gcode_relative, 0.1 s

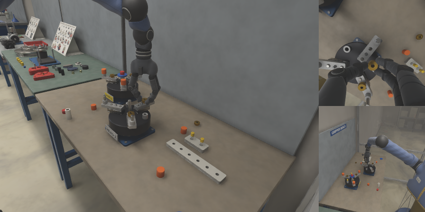R 562 -669 160, 1 -3 -100, 12 -99 3, 16, tips 0 -21 176, 15 19 178, -15 17 178. Base. Camera -134 -968 540, 83 27 -48, 34 -94 5

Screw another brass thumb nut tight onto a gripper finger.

G91 G1 X4.9 Y7.0 Z-1.4 A0.1 B-0.1 C1.4 S1.6
